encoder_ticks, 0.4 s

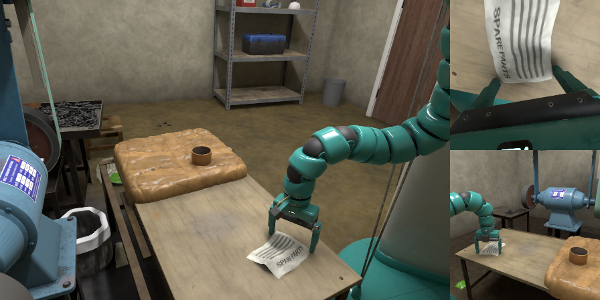R joints 64 -6 10 31 21 -35 -43, 205 -408 15, 1 5 -100, -19 -98 -5, 110. Torso joints 512. Camera 852 -350 598, -82 -35 -46, -41 91 5
2782,1980,2160,2396,2289,1651,1562,110,512

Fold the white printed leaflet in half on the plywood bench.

2760,1972,2161,2399,2266,1664,1581,110,512
